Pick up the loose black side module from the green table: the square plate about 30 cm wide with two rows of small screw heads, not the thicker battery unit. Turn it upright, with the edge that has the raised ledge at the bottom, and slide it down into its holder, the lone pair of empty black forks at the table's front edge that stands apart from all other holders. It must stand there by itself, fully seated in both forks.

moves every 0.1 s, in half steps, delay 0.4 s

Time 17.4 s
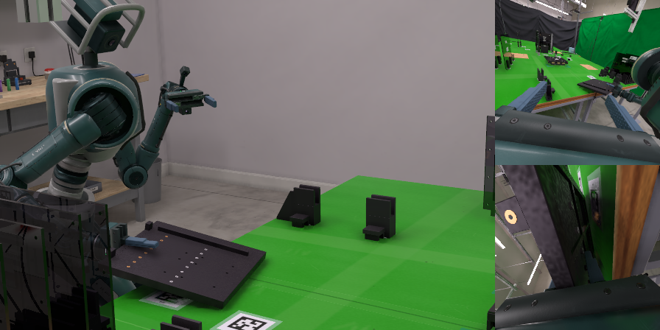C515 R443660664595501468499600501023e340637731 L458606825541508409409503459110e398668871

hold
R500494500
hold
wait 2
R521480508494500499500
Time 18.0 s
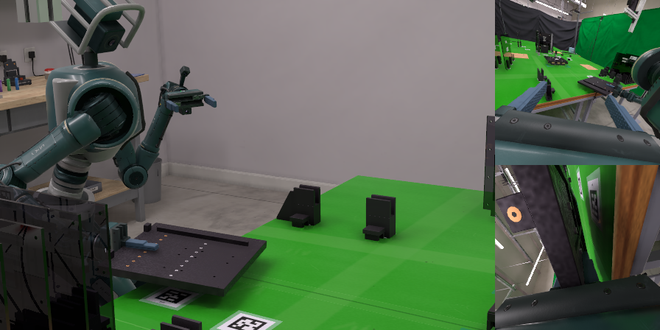C515 R443660664595502468498600501018e339636730 L458606825541508409409503459110e398668871

R544464518486502501500
R567450526480502502500
R577442528478502502500
R583436530476502502500
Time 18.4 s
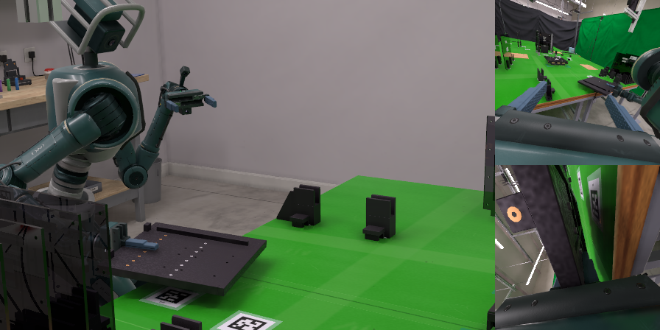C515 R443660664595502468498600500018e339636730 L458606825541508409409503459110e398668871

R583436530476502502500
R584438532476502504500
R586436532474500505500
R586436532474500503500
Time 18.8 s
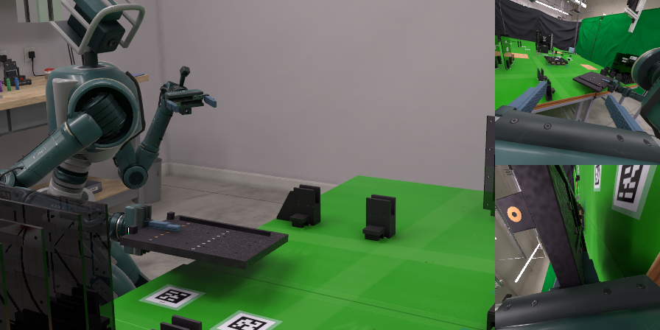C515 R458649669593502464493599486018e341639726 L458606825541508409409503459110e398668871

R585436530474502503500
R585436530474502505500
R584436532476502504500
R584436532474502503500
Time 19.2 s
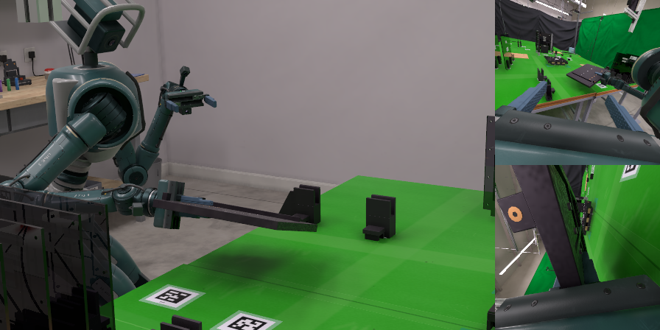C515 R476637676592501461486594469018e350642710 L458606825541508409409503459110e398668871

R582436534474504505500
R580438540472504505500
R577440549470504505500
R572444555468504505500
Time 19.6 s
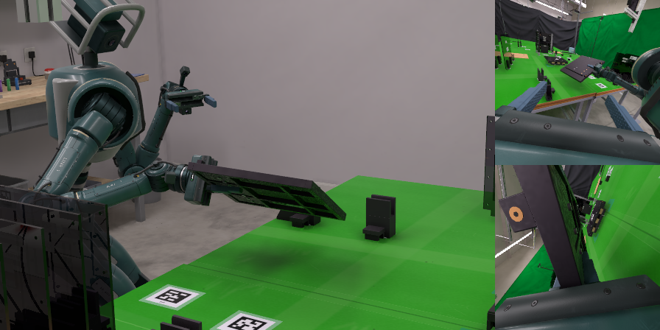C515 R494625682591499459480586453018e371643689 L458606825541508409409503459110e398668871

R566446560468506505500e634444473
R554456557470508505500e620460496
R544462554472508505500e596510531
R540468562474506505500e586548560
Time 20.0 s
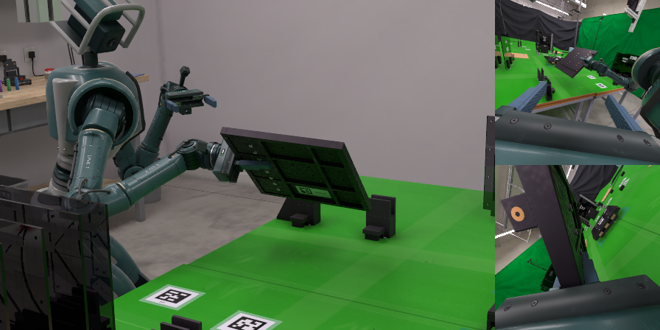C515 R511613691590497456472573438018e400639675 L458606825541508409409503459110e398668871

R542468576470506505500e588548574
R543470588466508505500e592532577
R539470593466508505500
R535474593467508507500
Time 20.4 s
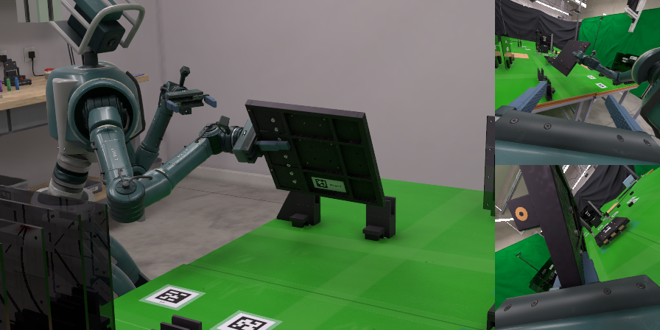C515 R522606704587493451463556426018e426633675 L458606825541508409409503459110e398668871

R533474593467508507500
R535478593467508507500
R541486592467508507500
R545494588469508507500
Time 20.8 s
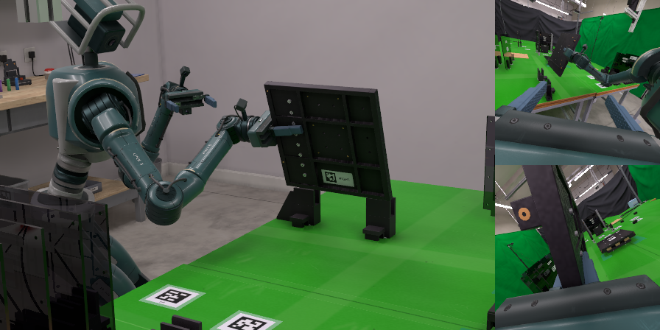C515 R531601722584487448455535418018e445641692 L458606825541508409409503459110e398668871

R539502572476506504500
R529504553484502502500
R515502527492500499500
R505498506496500498500
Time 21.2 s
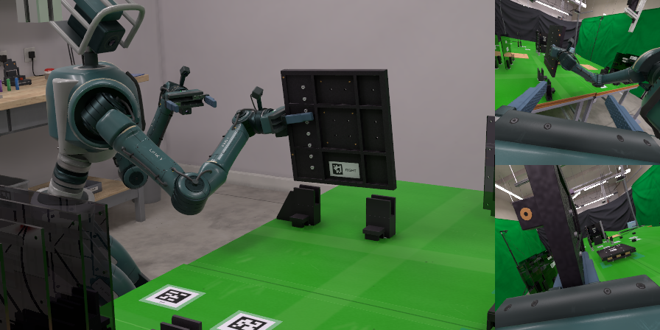C515 R540598741582481446447510416018e460640710 L458606826541508409409503459110e398668871

hold
R500496498498500496500
hold
hold
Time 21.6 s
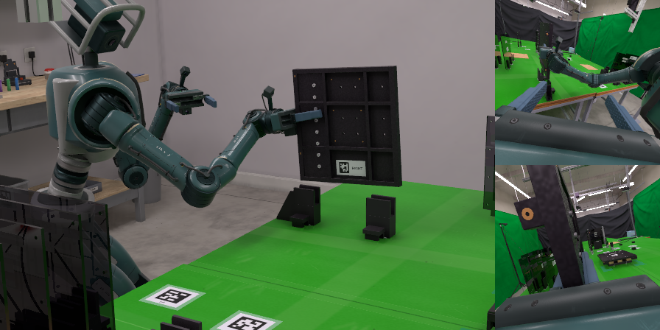C515 R545599751581478446445501417018e465639720 L458606826541508409409503459110e398668871

R498496498498500496500
hold
R500502500500498498500
R500510504504496502500
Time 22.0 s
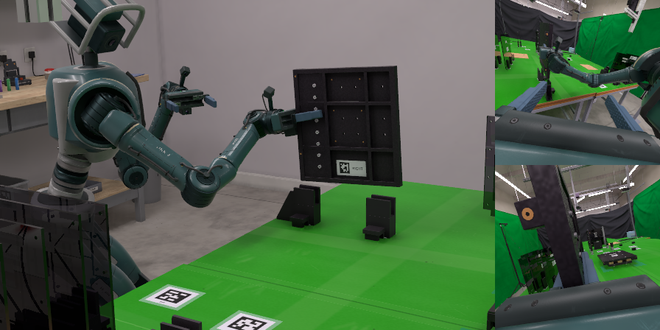C515 R545600751581478446445500417018e465639720 L458606826541508409409503459110e398668871

R500514504506496503500
R500512504504496504500
R500506502502498500500
R500502500
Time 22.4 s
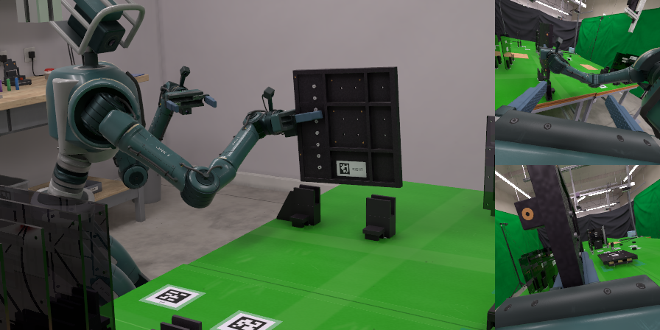C515 R545600751582479447446501416018e465639720 L458606826541508409409503459110e398668871

hold
hold
R498494500
hold
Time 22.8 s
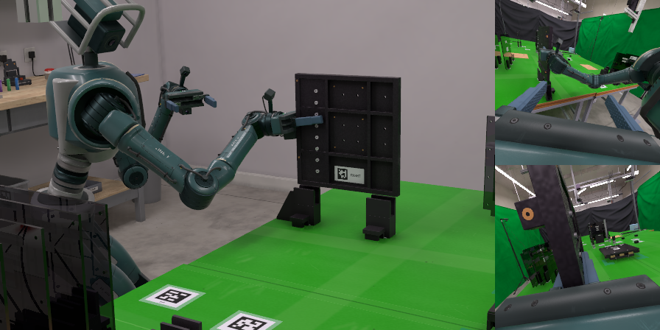C515 R546603751584484448447503415018e464640720 L458606826541508409409503459110e398668871

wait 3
R498496500500498498500
R498500500
R500506500
R500508500
R500508500498500498500
R498506500
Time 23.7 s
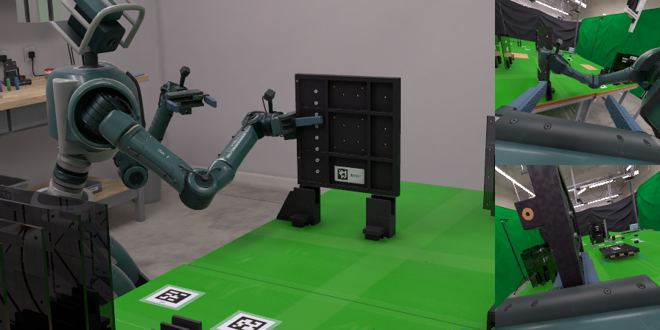C515 R546603751584484448448503415018e464641720 L458606826541508409409503459110e398668871

R498508500
R498506500
R500506500
R498506500
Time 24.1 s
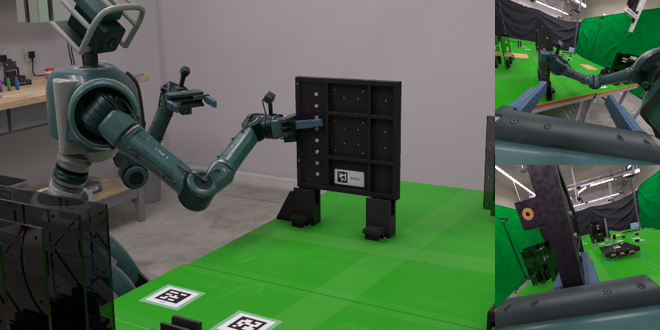C515 R546606751584485448448503415018e463641720 L458606826541508409409503459110e398668871

R498508500
R498508500
R498508500
R498506500
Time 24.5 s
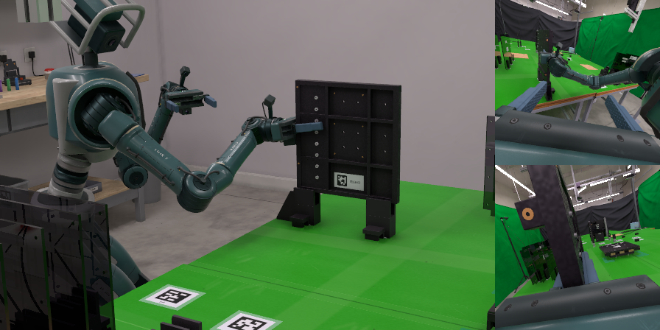C515 R546608751584485448448503415018e463642719 L458606826541508409409503459110e398668871

R498506500
R496506502
R496508502
R498508502
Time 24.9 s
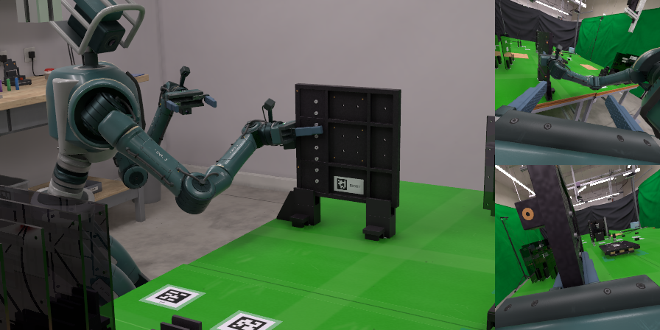C515 R545611751584485448448503415018e462643719 L458606826541508409409503459110e398668871

R498506500
R496506500
R496506500
R498508500
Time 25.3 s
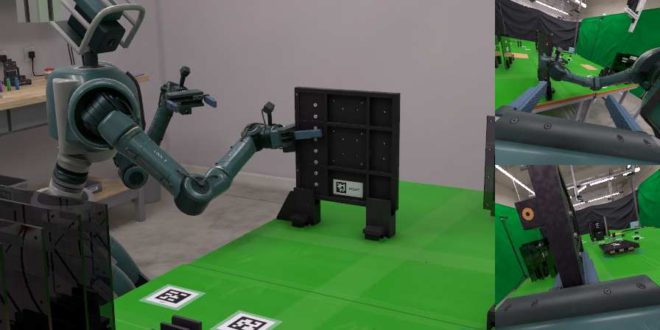C515 R545613752584485448448503415018e461644719 L458606826541508409409503459110e398668871

R500508500
R500508500
R498506500
R498508500
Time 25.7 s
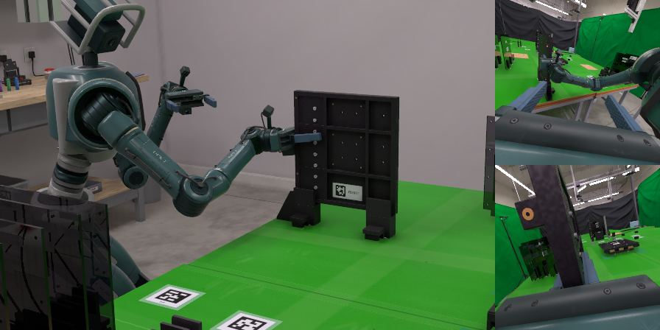C515 R545615752584485448448503415018e460645719 L458606826541508409409503459110e398668871

R500498500
hold
hold
hold
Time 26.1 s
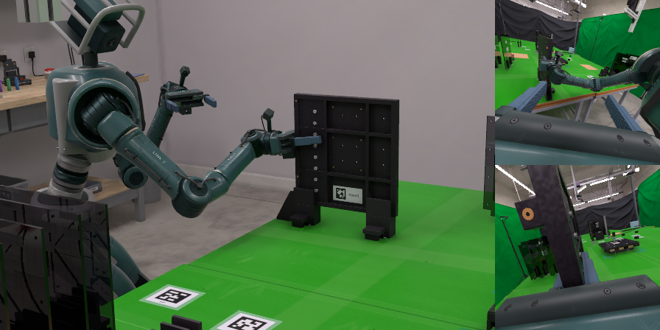C515 R545617752584484448448503415018e460645719 L458606826541508409409503459110e398668871

hold
hold
R498500500500500500526
hold
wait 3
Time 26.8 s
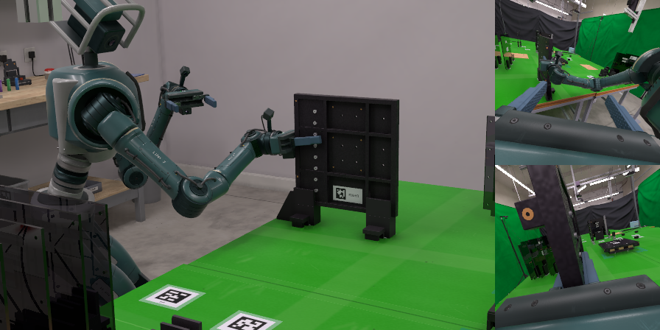C515 R545617752584485448448503415018e460645719 L458606826541508409409503459110e398668871

hold
R500500500500500500526
R489500509
R472500521
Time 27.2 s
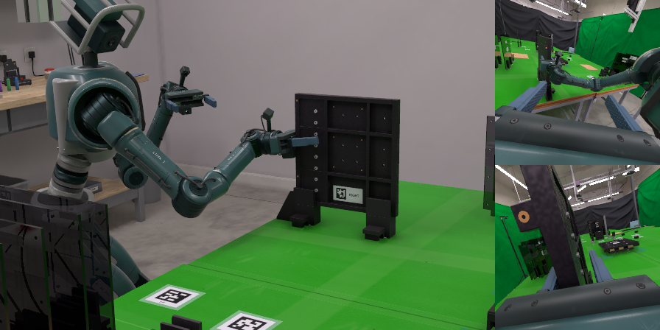C515 R544617752584485448448503415044e460645719 L458606826541508409409503459110e398668871

R453500533
R440500540
R432500547
R430500547
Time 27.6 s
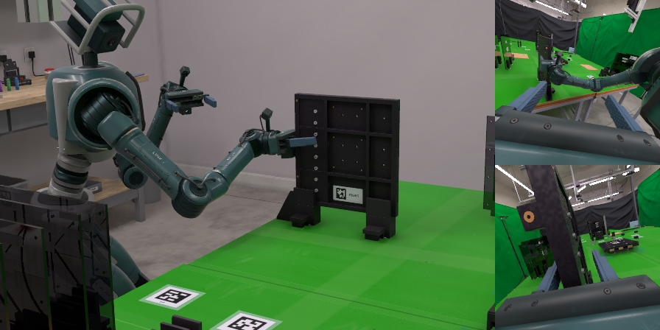C515 R543617753584485448448503415059e459646719 L458606826541508409409503459110e398668871

R429494551500498500500e471536547
R427482553e455550569
R432478547e453546571
R445478538e466530558
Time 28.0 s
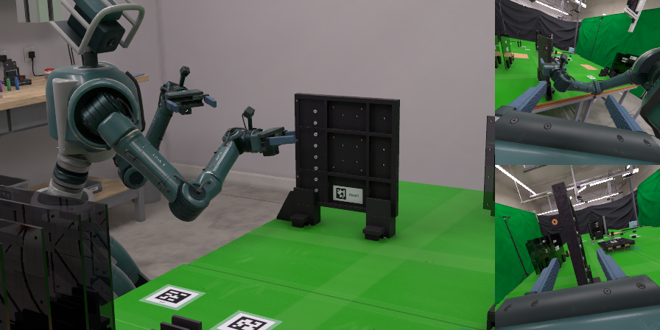C515 R532617760584485448448503415070e457649723 L458606826541508409409503459110e398668871

R466484521e477516536
R487492509
hold
hold
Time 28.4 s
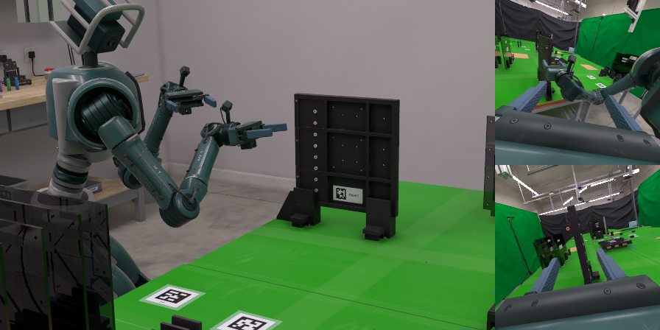C515 R516614771584485449448503414070e450658736 L458606826541507409409503459110e398668871

hold
hold
R502502500
R502504500
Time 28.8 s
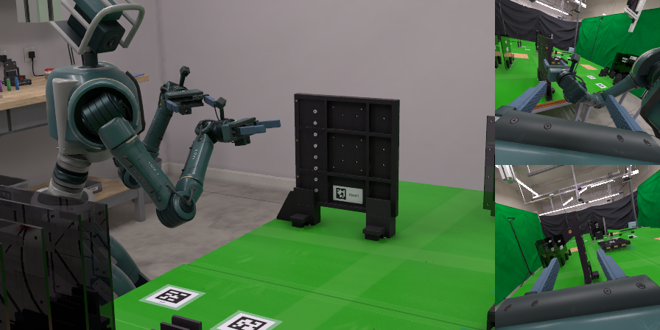C515 R512612773584485448448503415070e447660741 L458606826541508409409503459110e398668871

R502504500
hold
hold
hold
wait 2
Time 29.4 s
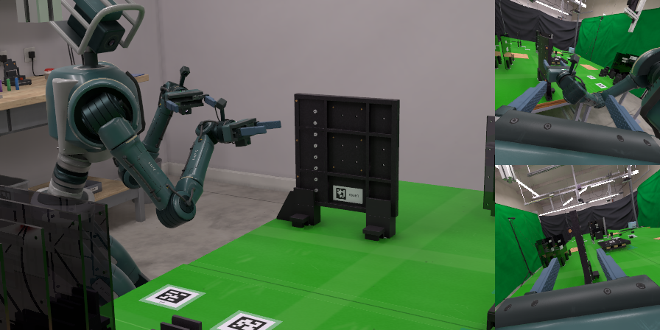C515 R512612773584485448448503415070e447660740 L458606826541508409409503459110e398668871

hold
hold
hold
hold
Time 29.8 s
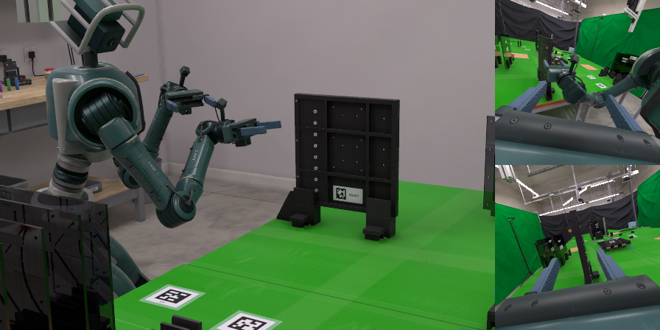C515 R512612773584485448448503415070e447660740 L458606826541508409409503459110e398668871

hold
hold
hold
hold
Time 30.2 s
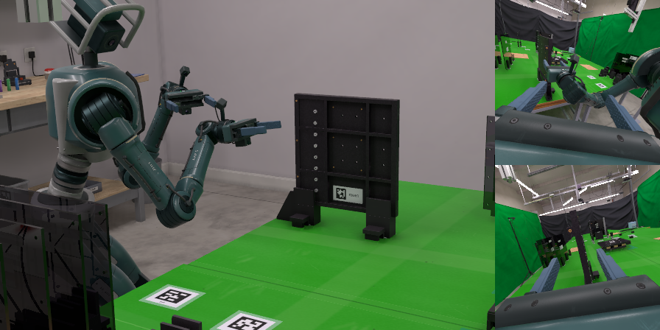C515 R512612773584485448448503415070e447660740 L458606826541508409409503459110e398668871

done
